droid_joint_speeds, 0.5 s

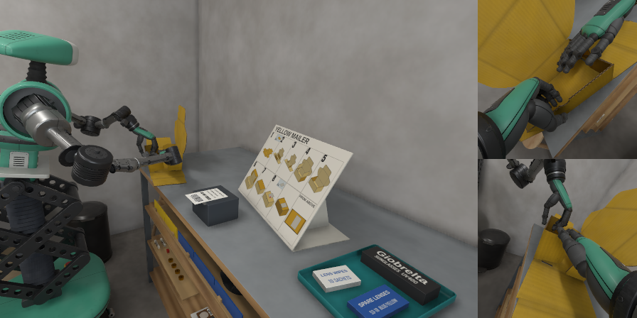R joints 49 58 -50 96 128 -53 -69, 496 -136 795, -2 49 -87, 26 84 47, 30, tips 55 104 75, 27 143 96, 5 153 102, -18 145 98, -40 123 85. L joints 63 32 -60 121 33 -88 51, 478 13 838, 0 1 -100, -94 33 0, 23, tips 18 -25 124, 22 -64 125, 4 -62 124, -12 -61 121, -28 -63 110. Torso joints 175. Base. Camera 114 -1310 1224, 54 79 -29, 83 -56 4

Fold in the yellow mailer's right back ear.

[0.00, 0.00, 0.00, 0.00, 0.00, 0.00, 0.00, 0.69, 0.000, 0.000, -0.001, 0.000, 0.000, 0.000, 0.000, 0.000, 0.000, 0.000, 0.000, 0.000, 0.000, 0.000, 0.000, 0.15, 0.20, 0.34, -0.03, 0.61, 0.08, -0.62, 0.08, -0.002, 0.052, 0.001, 0.000, -0.050, 0.001, 0.000, -0.063, 0.002, -0.001, -0.058, 0.002, 0.000, -0.057, -0.009, 0.000, 0.000, 0.000, 0.000]
